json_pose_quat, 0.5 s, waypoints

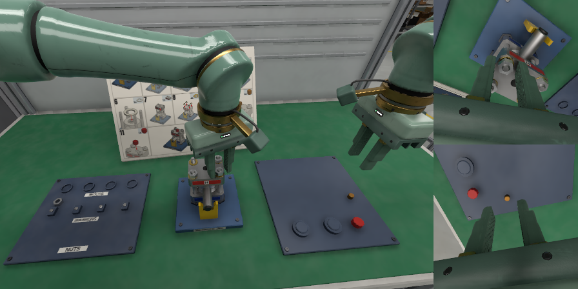R 469 -295 142, 0 0 -100, 100 8 0, 30. L 461 -7 117, 0 -1 -100, -41 91 -1, 26. Base. Camera 185 -1 430, 75 0 -67, 0 -100 0
{"right": {"position": [0.469, -0.295, 0.142], "rotation": [0.001, -0.678, -0.735, 0.000], "gripper": 0.030}, "left": {"position": [0.461, -0.007, 0.117], "rotation": [0.001, -0.209, 0.978, -0.007], "gripper": 0.026}, "base": [0.000, 0.000, 0.000]}

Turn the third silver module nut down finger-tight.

{"right": {"position": [0.469, -0.294, 0.142], "rotation": [0.000, -0.674, -0.739, 0.000]}, "left": {"position": [0.460, -0.006, 0.116], "rotation": [0.002, -0.498, 0.867, -0.005]}}
